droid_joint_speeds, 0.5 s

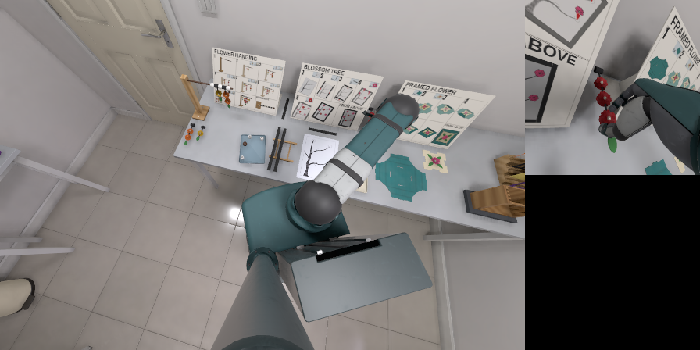R joints 57 76 63 1 5, 469 -600 75, 7 -2 -100, 48 -87 5, 16, tips 15 25 124, 15 68 125, 6 44 63. Torso joints 750. Base. Camera -6 160 915, 35 -8 -93, -22 -97 0

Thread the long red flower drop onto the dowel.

[0.01, -0.07, 0.11, -0.05, 0.01, 0.99, 0.000, 0.000, 0.000, 0.000, 0.000, 0.000, 0.000, 0.000, 0.000, 0.000, 0.000, 0.000, 0.000]
